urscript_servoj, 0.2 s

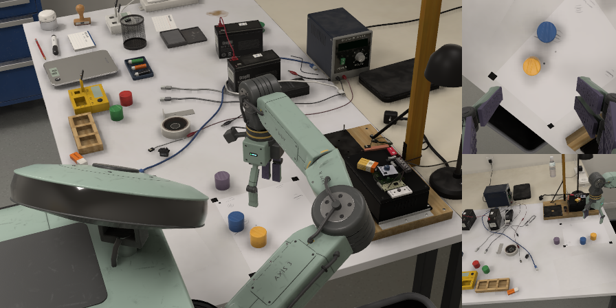R joints -11 115 -85 84 -66 97 -38, 528 451 153, 0 -1 -100, 70 71 0, 91. Torso joints 519. Camera 69 -756 1174, 25 77 -58, 94 -33 -4
servoj([-0.1877, 2.0010, -1.4843, 1.4647, -1.1519, 1.6994, -0.6680])
rq_move(62)
set_torso([0.519])

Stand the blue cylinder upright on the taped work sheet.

servoj([-0.2507, 1.9893, -1.5260, 1.4443, -1.1598, 1.6633, -0.4706])
rq_move(72)
